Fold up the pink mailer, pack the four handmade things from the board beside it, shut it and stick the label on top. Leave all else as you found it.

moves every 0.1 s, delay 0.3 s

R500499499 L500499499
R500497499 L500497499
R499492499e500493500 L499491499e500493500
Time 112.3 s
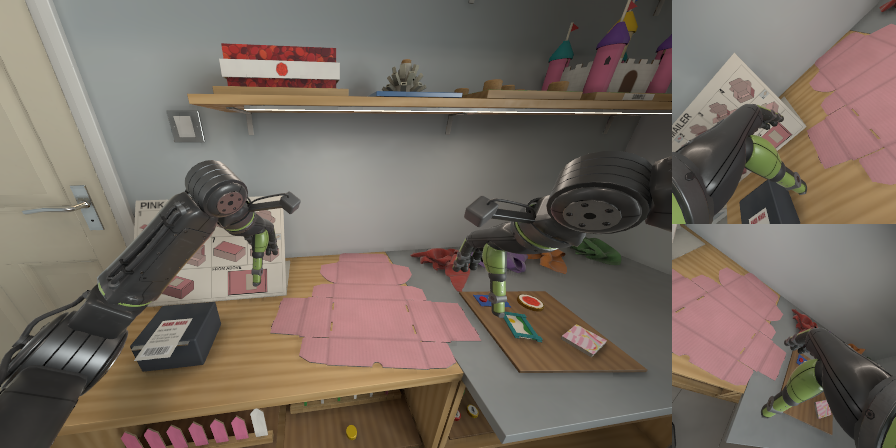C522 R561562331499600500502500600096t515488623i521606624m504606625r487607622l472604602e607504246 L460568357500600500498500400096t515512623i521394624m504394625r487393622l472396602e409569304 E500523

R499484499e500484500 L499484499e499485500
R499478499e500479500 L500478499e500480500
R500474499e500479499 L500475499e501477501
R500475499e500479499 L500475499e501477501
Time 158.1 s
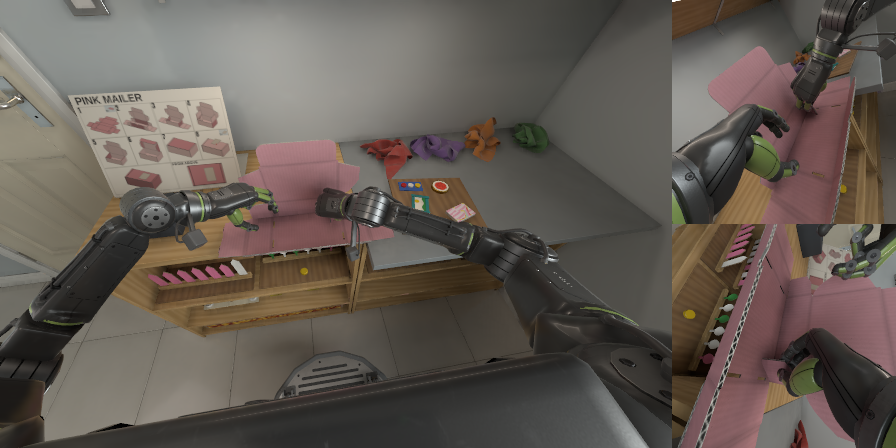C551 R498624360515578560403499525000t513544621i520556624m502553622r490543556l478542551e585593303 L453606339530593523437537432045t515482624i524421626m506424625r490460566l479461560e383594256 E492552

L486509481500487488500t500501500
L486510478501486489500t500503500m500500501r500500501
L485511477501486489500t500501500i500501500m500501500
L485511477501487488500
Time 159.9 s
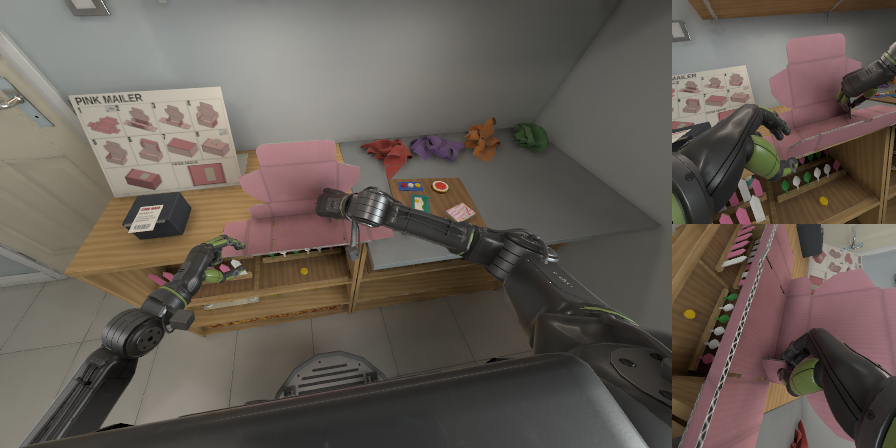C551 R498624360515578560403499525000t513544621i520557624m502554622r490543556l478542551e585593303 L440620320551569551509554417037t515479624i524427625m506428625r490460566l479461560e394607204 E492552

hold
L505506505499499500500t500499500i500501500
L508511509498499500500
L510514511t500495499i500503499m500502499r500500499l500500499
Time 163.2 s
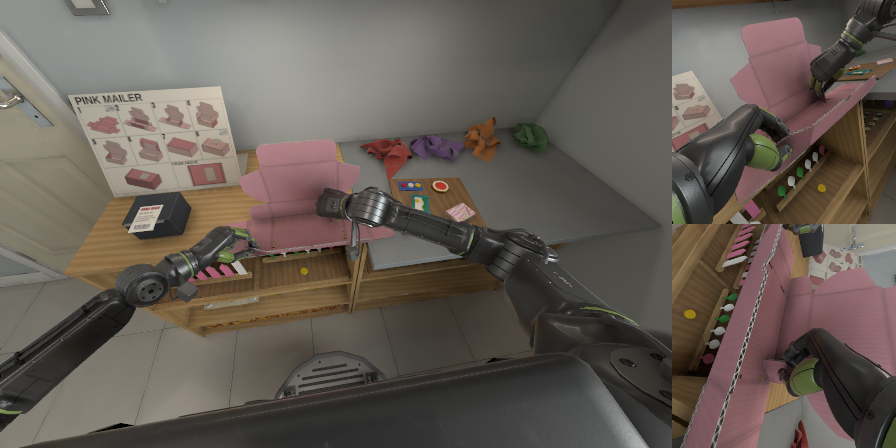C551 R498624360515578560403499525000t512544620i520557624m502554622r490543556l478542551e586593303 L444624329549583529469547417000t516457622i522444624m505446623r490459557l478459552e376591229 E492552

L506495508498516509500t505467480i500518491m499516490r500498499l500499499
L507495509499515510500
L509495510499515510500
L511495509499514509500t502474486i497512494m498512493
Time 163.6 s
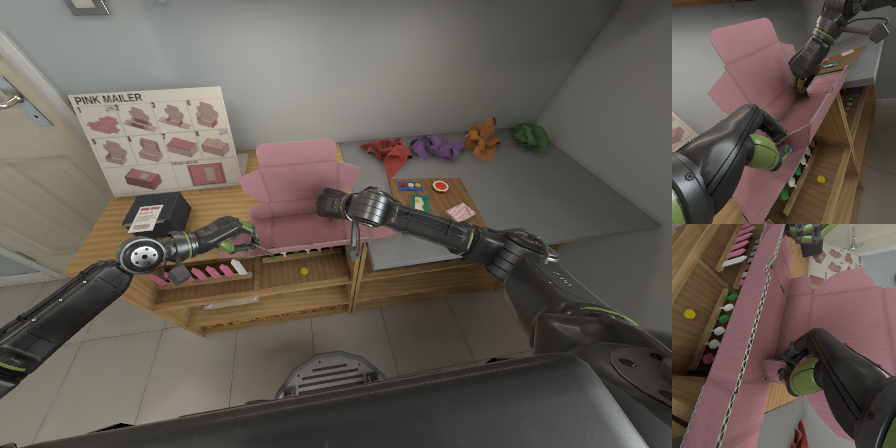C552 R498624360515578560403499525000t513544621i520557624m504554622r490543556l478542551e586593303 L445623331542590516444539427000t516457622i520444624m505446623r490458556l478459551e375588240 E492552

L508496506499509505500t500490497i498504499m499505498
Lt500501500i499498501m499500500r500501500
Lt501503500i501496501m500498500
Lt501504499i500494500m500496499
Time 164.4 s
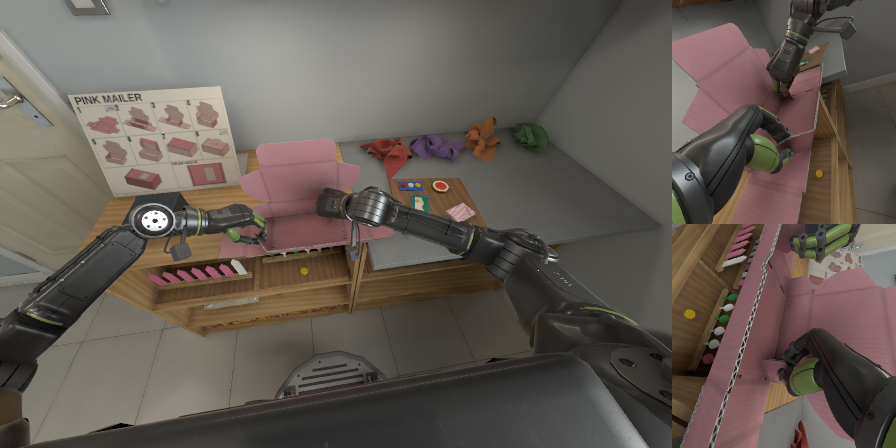C552 R498624360515578560403499525000t513544621i520557624m504554622r490543556l478542551e585593303 L449621334532595506424529442007t516463622i523440624m507442624r490458556l478458551e379590254 E492552

L507497506504494502500i500498500r500500504
L514494510508490502500t499506500i500495500m500496500r500500502l500500503
L517494510508487501500r500500502
L517496508508486500500i500496500m500496500r500500502
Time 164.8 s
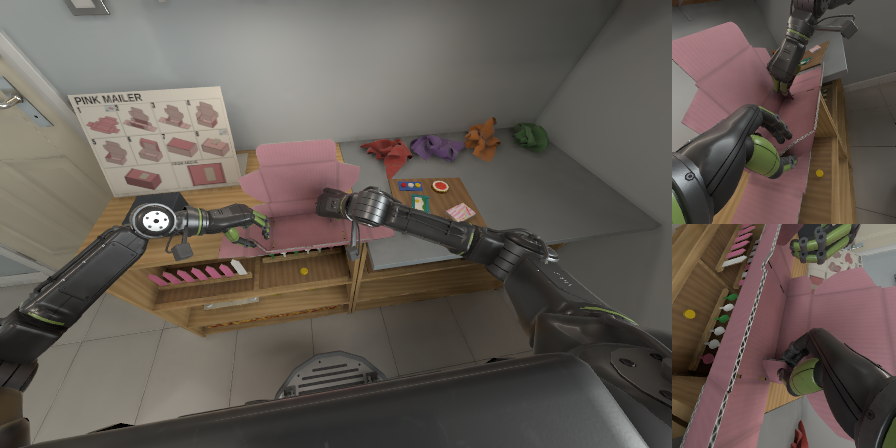C552 R498624360515578560403499525000t513544621i520557624m504554622r490543556l478542551e585593303 L449621335530595507425529441026t515476625i523436625m507435625r490459562l479461557e379590254 E492552

L520498504507488501500t501499500
L524500500506490502500t501497500r500501501
L527503497506491503500t502496500
L526504497505492503500t502496500
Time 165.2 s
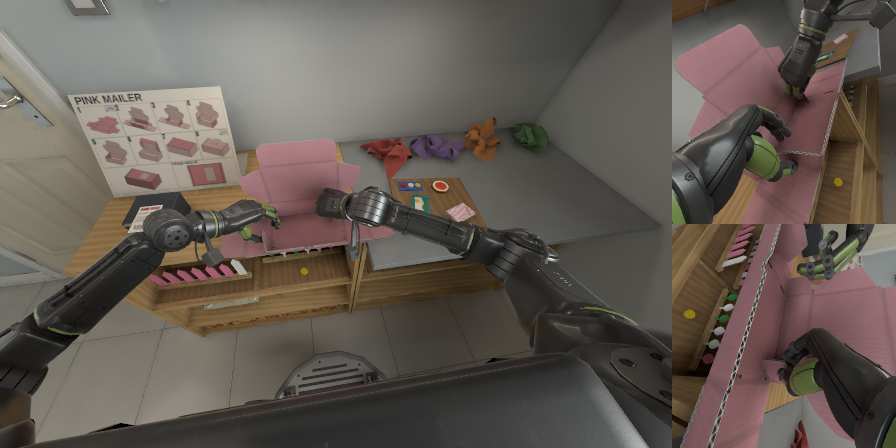C552 R498624360515578560403499525000t513544621i520557624m504554622r490543556l478542551e585593303 L457619340525593526438536431037t513482624i523430625m507430625r490459565l478461559e382594254 E492552

L516502498503495501500t502496499
Lt502496499
Lt502497500
hold
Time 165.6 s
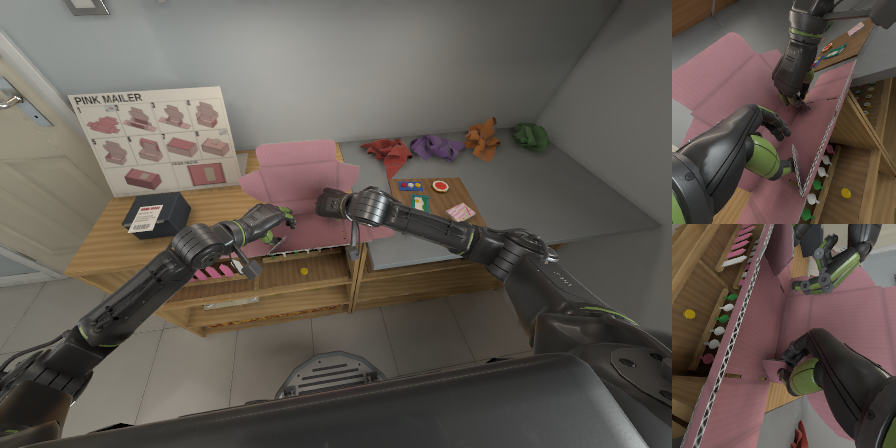C552 R498624360515578560403499525000t513544621i520557624m504554622r490543556l478542551e585593303 L466619339519592534444539427034t514479624i523430625m507430625r490460566l478461559e389602254 E492552

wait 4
Lt501500500
Lt501501500
hold
hold
L485498502497504499500
L471493505495508497500
L469480505496507497500t500501500
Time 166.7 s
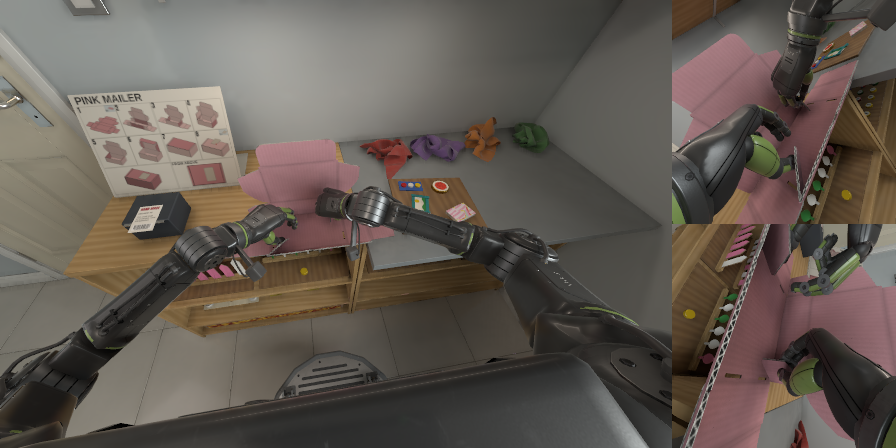C552 R498624360515578560403499525000t513544621i520557624m504554622r490543556l478542551e585593303 L466620339519592535445539427031t515475624i523430625m507430625r490460566l478461559e390604254 E492552

L477469502497504498500t499501500
L483467501497499497500
L484474502495495496500i500499500m500499500
L482487504493492494500t500501500
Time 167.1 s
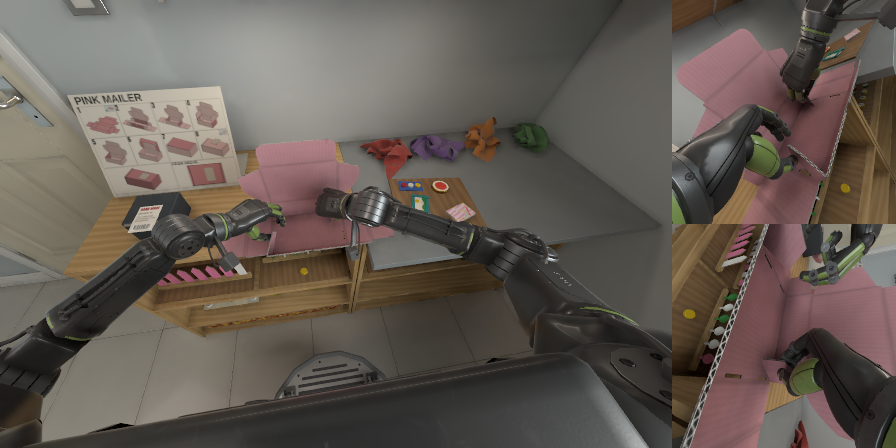C552 R498624360515578560403499525000t513544621i520557624m504554622r490543556l478542551e585593302 L457616340524593529440538430031t516476624i523430625m507430625r490460566l478461559e382593254 E492552

L479499506491488492500i500499500
L478504507491487491500t500501500
L477505507491487491500t500501500i500499500m500499500
L478505506490487491500t500501500
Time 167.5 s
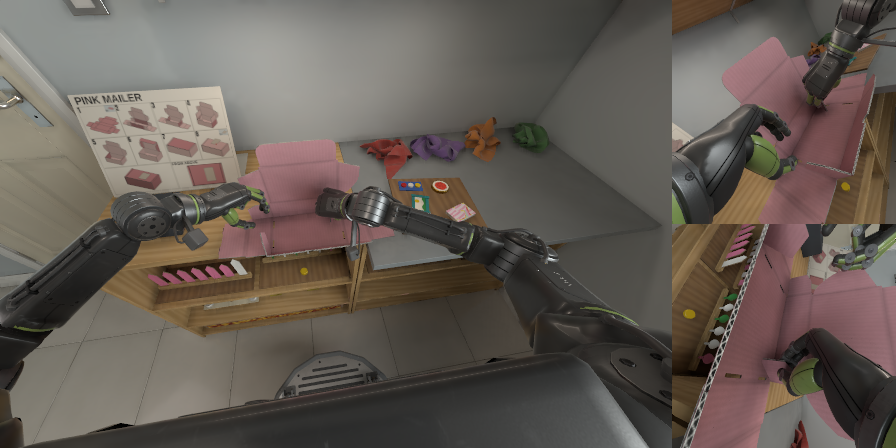C552 R498624360515578560403499525000t513544621i520557624m504554622r490543556l478542551e585593303 L449605341529593524447536423033t515477624i524429625m507429625r490460566l478461559e377587253 E492552

L479505507490487492500t500501500i500499500m500499500
L480506510491487492500t500501500
L483506513491487491500
L488505519490486491500
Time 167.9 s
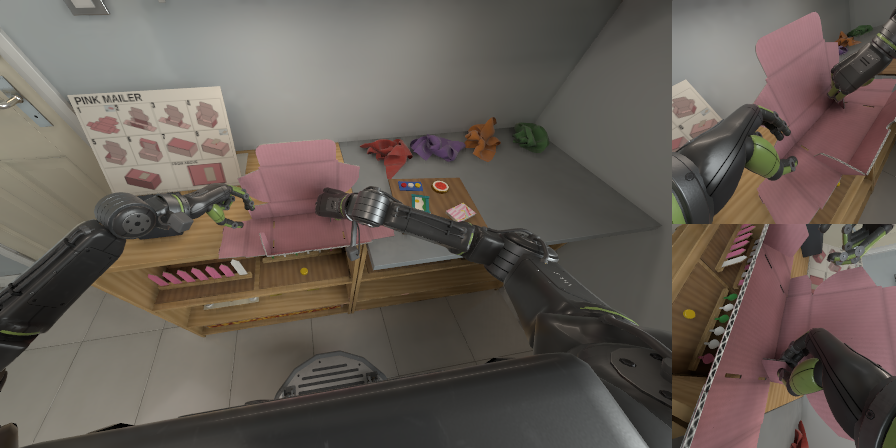C552 R498624360515578560403499525000t513544621i520557624m504554622r490543556l478542551e585593302 L440607343538591517468530410035t515478624i524428625m507428625r490460566l478461559e376586250 E492552

L491505524490486492500
L494506526491487492500
L496507526492488492500
L503513521493490494500
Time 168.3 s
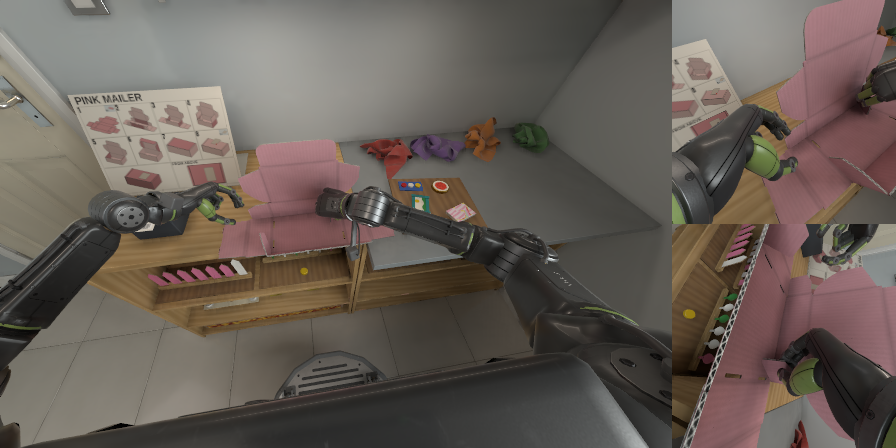C552 R498624360515578560403499525000t513544621i520557624m504554622r490543556l478542551e586593303 L432610350548587511493517402036t515478624i524428625m507428625r490460566l478461559e378588254 E492552

L509519515495493496500
L508514508498496498500
hold
hold
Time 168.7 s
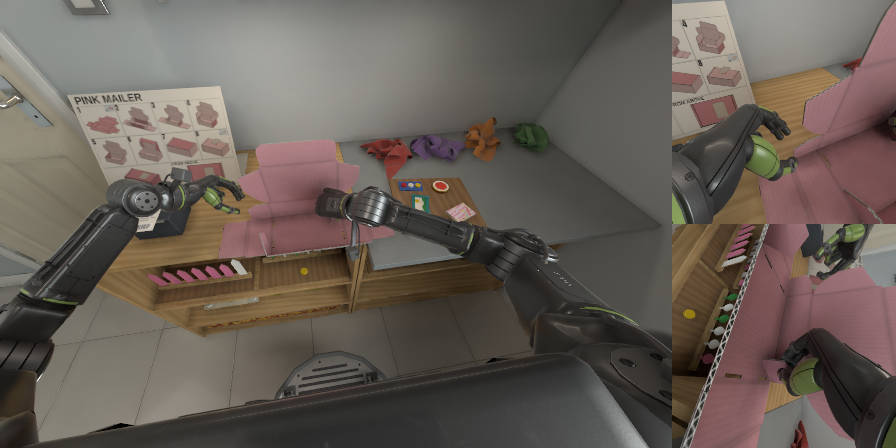C552 R498624360515578560403499525000t513544621i520557624m504554622r490543556l478542551e585593302 L432615360556583509511504401036t515478624i524428625m507428625r490460566l478461559e384592261 E492552

L501499499
L502500500
L506506500
L510512500t500499500m500501500
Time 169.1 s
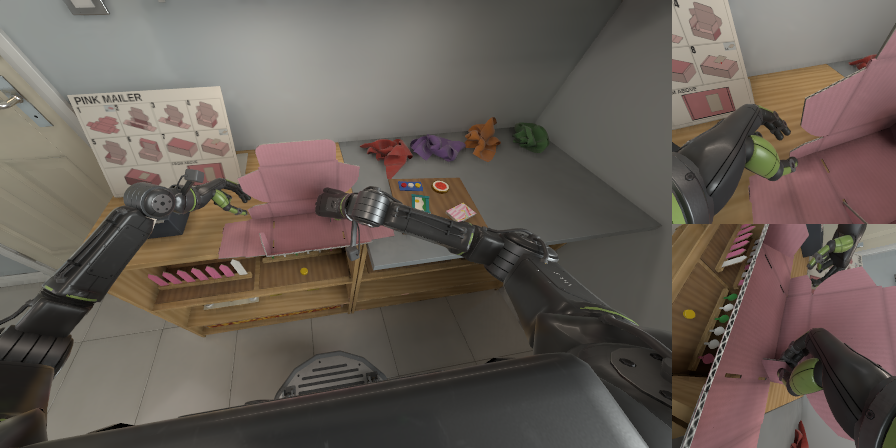C552 R498624360515578560403499525000t513544621i520557624m504554622r490543556l478542551e585593302 L434617362556582510513503401036t515478624i524428625m507428625r490460566l478461559e385593262 E492552

L512515500500499500500i500501500
L512515500
L508509500
hold
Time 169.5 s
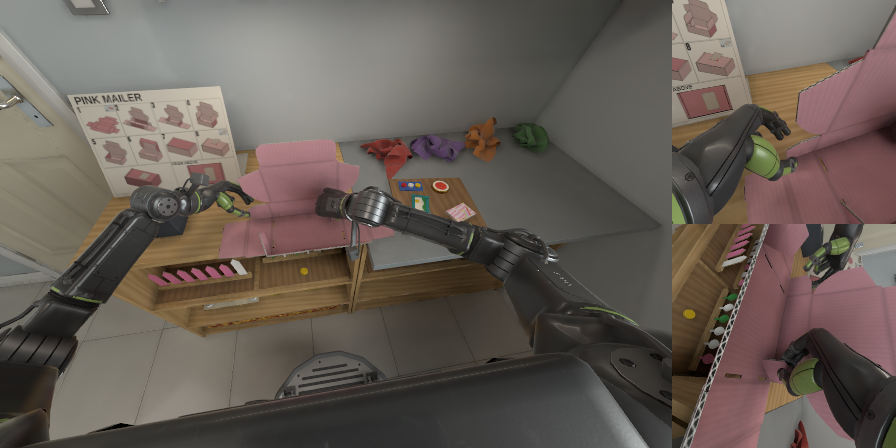C552 R498624360515578560403499525000t513544621i520557624m504554622r490543556l478542551e585593302 L436620362556582510513503401036t515478624i524428625m507428625r490460566l478461559e386594262 E492552

hold
Lt500496500i500504500m500505500
hold
Lt500496500i500505500
Rt509530482 Lt500497500i500501500
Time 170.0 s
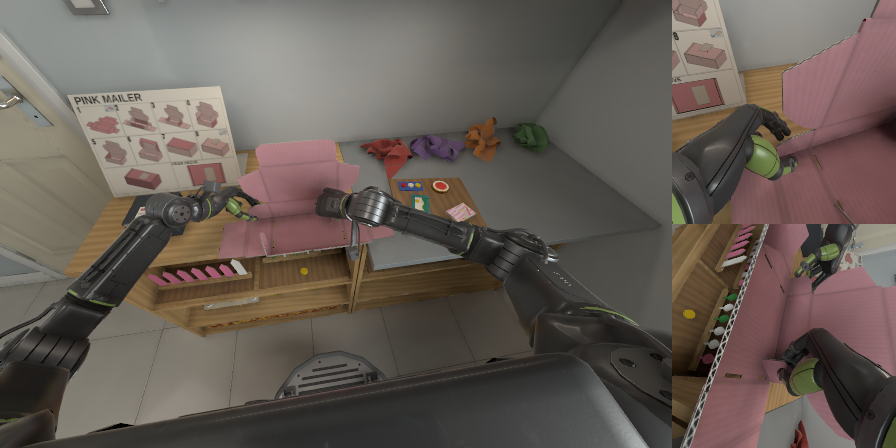C552 R498624360515578560403499525000t513544621i520557624m504554622r490543556l478542551e585593302 L439625362556582511514503401034t515478624i524429625m507429625r490460566l478461559e388597262 E492552

Lt501488497i499506499m499506498r500500498l501500499
Lt500497499i500502499m500502499r499500500l501500500
Lt501490497i500506498m500506498r500500498l500499499
Lt499502502i501502501m500502501r500500501l500500501
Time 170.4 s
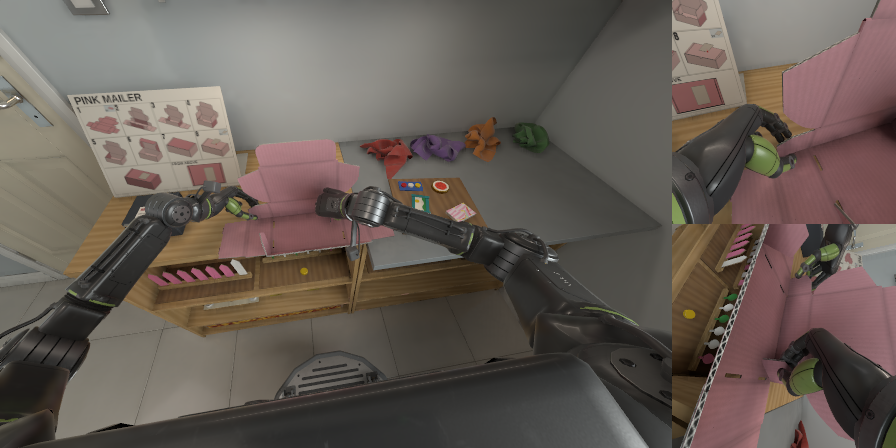C552 R498624360515578560403499525000t513544621i520557624m504554622r490543556l478542551e585593302 L439625362556582511514503401025t515473624i524433625m507434625r490460566l478461559e388597262 E492552

Li500501501
Lt499502502i500501501m500501501
Lt501491498i499504499m500504499r500500499l500500499
Lt502478492i499510497m499510496r500500497l500500498
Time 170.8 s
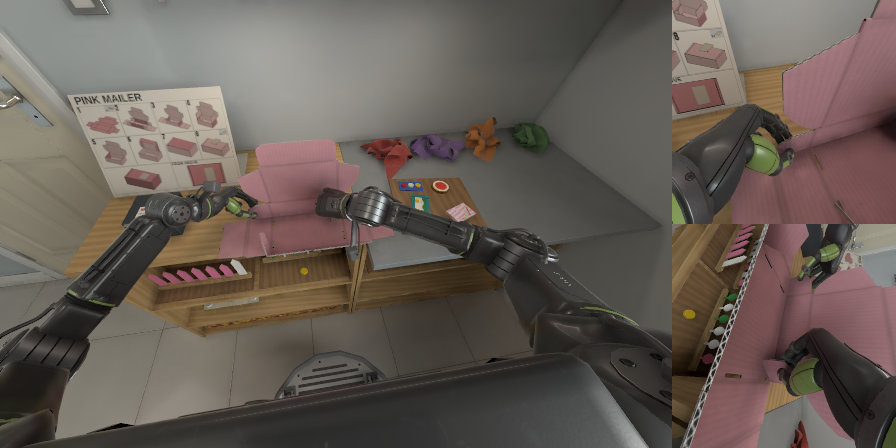C552 R498624360515578560403499525000t513544621i520557624m504554622r490543556l478542551e585593302 L439625362556582511514503401011t516464622i524439624m506439624r490460565l479461558e388597262 E492552

Lt500496499i500501500m500501500r500499500l501500500
Lt501489496i499505498m500505498r500500499l501500499
Lt503475487i498512495m500513493r500499498l500499498
Lt505466480i497517492m499518490r500500497l500500497
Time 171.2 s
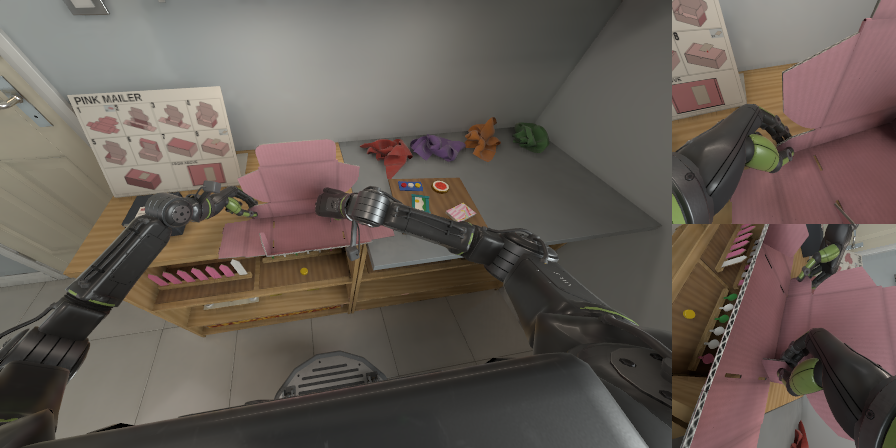C552 R498624360515578560403499525000t513544621i520557624m504554622r490543556l478542551e585593302 L439625362556582511514503401001t516459622i523443624m506443624r490460564l478461558e388597262 E492552

L501499500500498500500t505468480r500500497l501500498
L501499497500493500500t505467480i497517492m498518490r500500497l501499498
L502499494500487500500l501499498
L502500493500484500500i500518492r500500497l500500498
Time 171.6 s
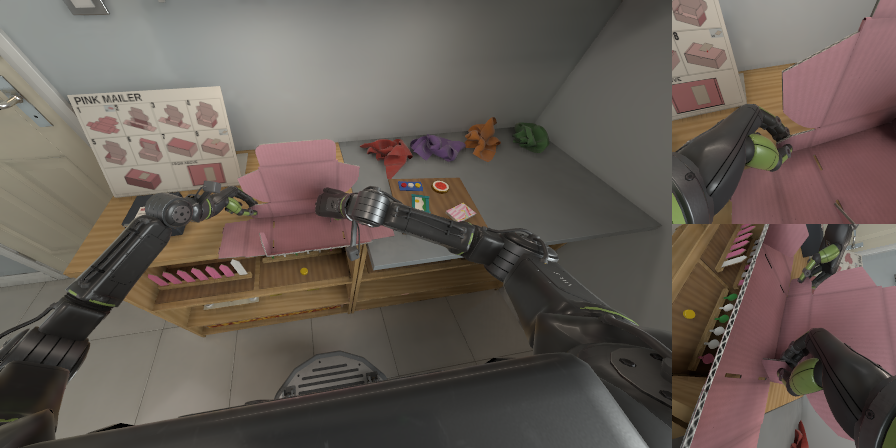C552 R498624360515579560403499525000t513544621i520557624m504554622r490543556l478542551e585593302 L439625362556582511514503401000t516457621i523445623m507444623r490459562l479460556e388597262 E492552

L502500494499483499500r500499497l500500498
L502500494499483499500
L503500493500483500500
L504500493500484500500i500517492m499518489r499499498l500499499e512512497
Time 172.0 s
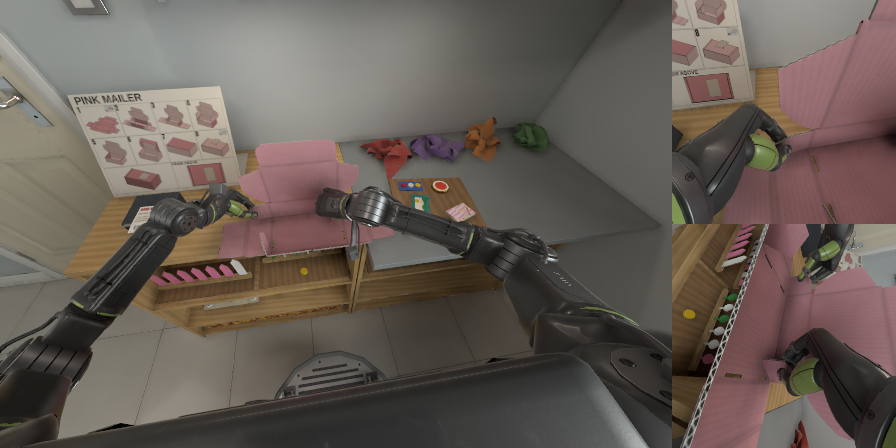C552 R498624360515579560403499525000t513544621i520557624m504554622r490543556l478542551e585593302 L439624360554582520530504405000t514457622i518445623m505444623r490459559l479460554e389600258 E492552

L505500493500484500500e513512499
L505500494500484500500
L506500494500484499500
L506500493500483499500
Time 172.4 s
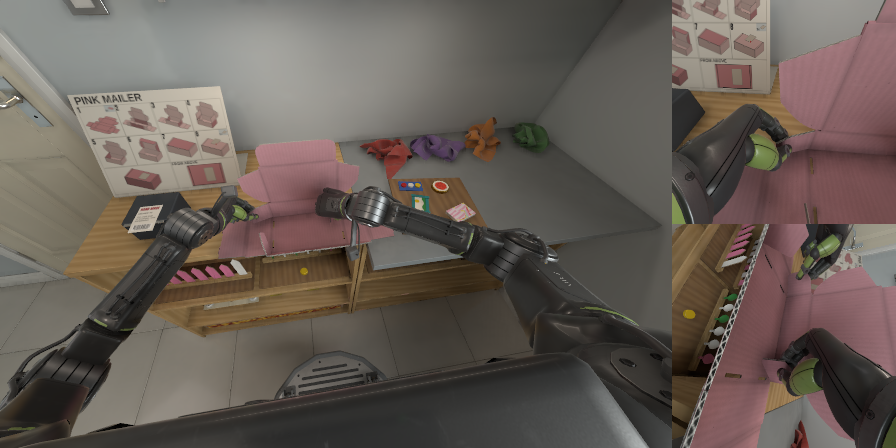C552 R498624360515579560403499525000t513544621i520557624m504554622r490543556l478542551e585593302 L440625358548581533553503415000t515457622i520445624m506444624r490458557l479460552e393606256 E492552

L506500493500483499500
L508500493499484500500
L510500492499484500500
L511499492500484500500
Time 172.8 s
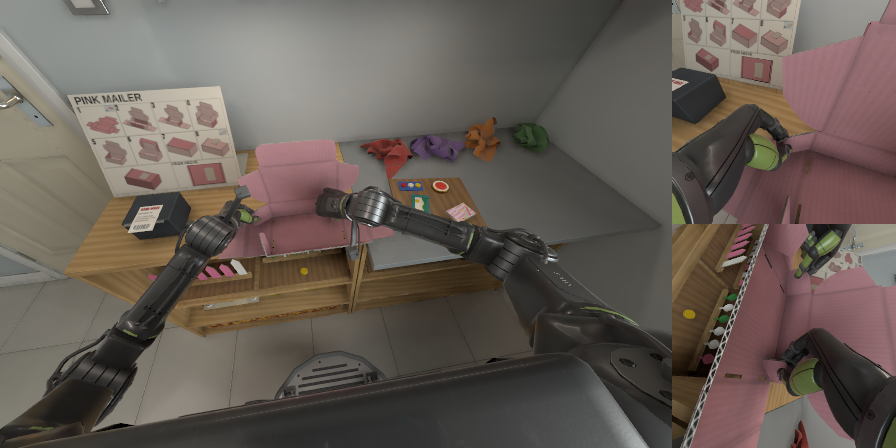C552 R498624360515579560403499525000t513544621i520557624m504554622r490543556l478542551e585593302 L442625355539581545573503431000t515457622i520446624m507444624r490458556l478459551e401612256 E492552

L511499493500485499500m497519489r500499500l500499499e523507508
L509499495500491499500
L504499499500497500500
hold
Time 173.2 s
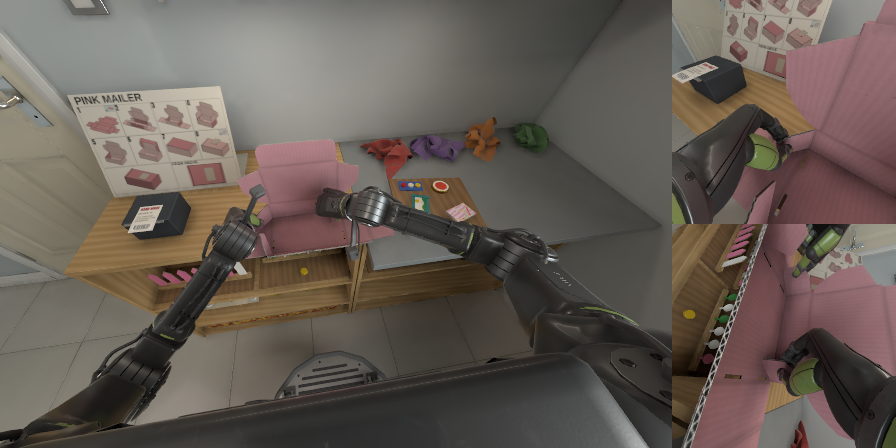C552 R498624360515579560403499525000t513544621i520557624m504554622r490543556l478542551e585593302 L445625352527581553587503452000t515457622i520445624m507444624r490458556l478459551e412618258 E492552

hold
Lt503474486i500514494m498514492
Lt501491496i500505498m499505497
Lt500501500i500499500m500499500
